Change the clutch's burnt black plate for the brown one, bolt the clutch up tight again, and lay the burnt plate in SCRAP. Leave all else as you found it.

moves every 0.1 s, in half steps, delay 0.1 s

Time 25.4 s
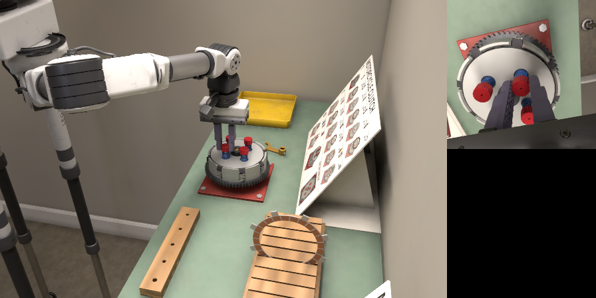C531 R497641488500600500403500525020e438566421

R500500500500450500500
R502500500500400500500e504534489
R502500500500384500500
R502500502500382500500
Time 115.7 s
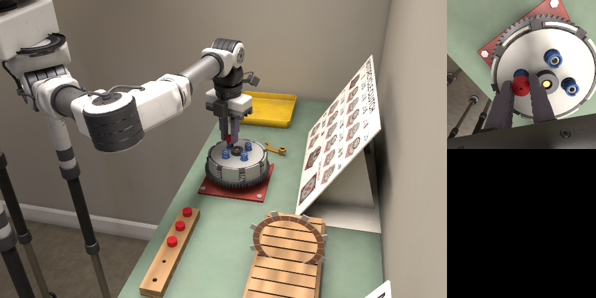C531 R500641499500600500587500450021e449586424

R501502504500380498500
R501502504500380498500
R499500506500380500500
R499500506500380500500e504518501
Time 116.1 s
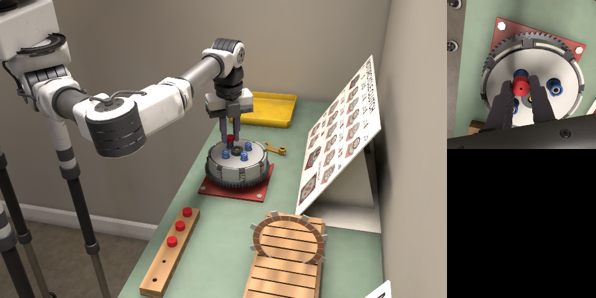C531 R500641499500600500597500526021e450588424

R499500504500380500500
R497500505500382500500
R496502503500382500500
R496502503500380500500
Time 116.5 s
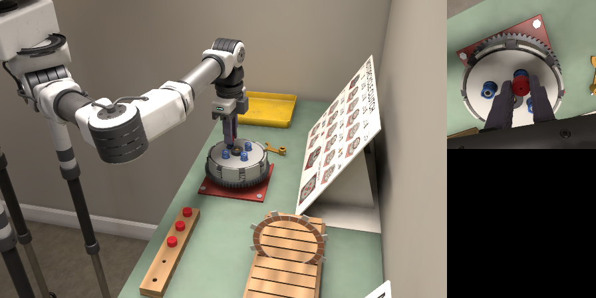C531 R500641499501600500530500595021e450591424

R496502503500380500500
R496502503498386500515e502516500
R496502501498416500514
R496500501500452502500
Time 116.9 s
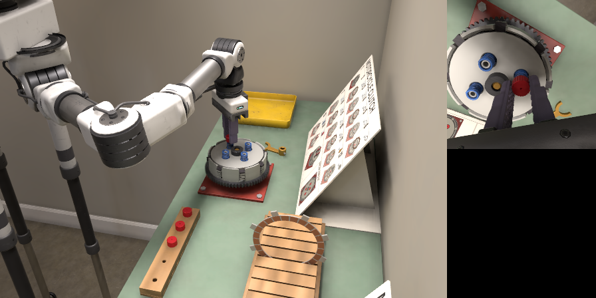C531 R500641499501600500449500586021e451594424

R496500501500478502500
R498500498500500500500
R502502498498548500500
R502502500500594500500
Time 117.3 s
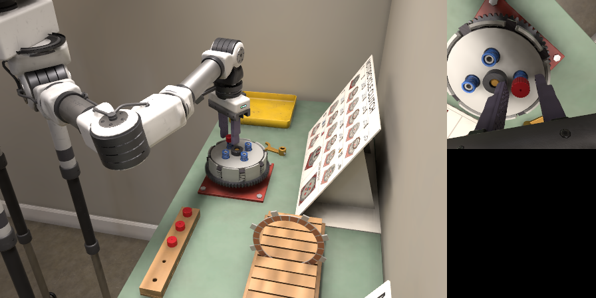C531 R500641499500600501442500581035e451595424

R500500502500614500500
R500498500500618500500
R500500500502618500500e498492500
R500500500502618500500
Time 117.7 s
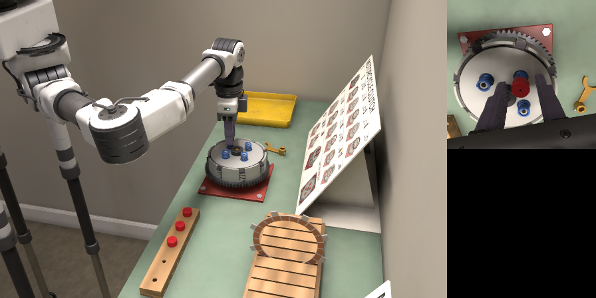C531 R500641499500600500523500597035e451592424

R500500500500618500500
R500500500500618500500e500492500
R498500502502618500500
R500500500502618500500
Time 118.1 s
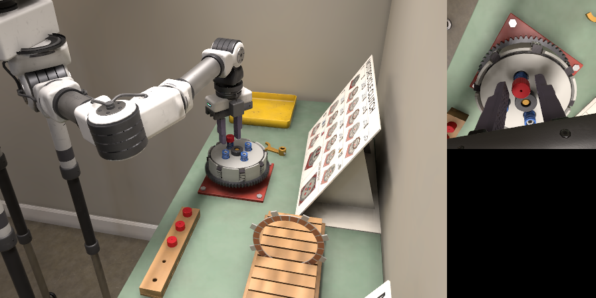C531 R500641499501600500590499543035e450590424

R500500500500618502500
R500500500500618500500
R500500500500618500500
R500500500500618500500
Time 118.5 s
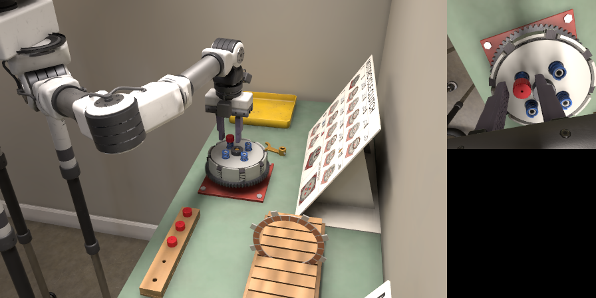C531 R500641499501600500594499467035e450586424

R500500500500618500500
R500500500502618500500e496490499
R500500500502618500500
R500500500500618500500
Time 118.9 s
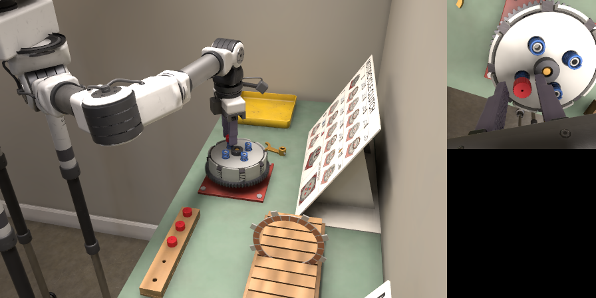C531 R500642499501600500522500403035e449583424

R500500500500618500500
R500500500500618500500
R500498500500618500500
R500498500500616500500
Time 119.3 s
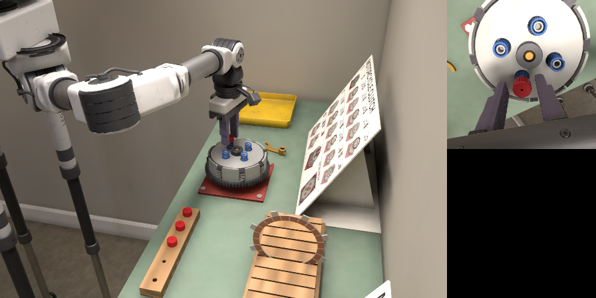C531 R500642499500600500438500422035e449578425

R500500500500616500500e496480503
R500500500502612500466
R500500500502582500500
R500500500500548500500
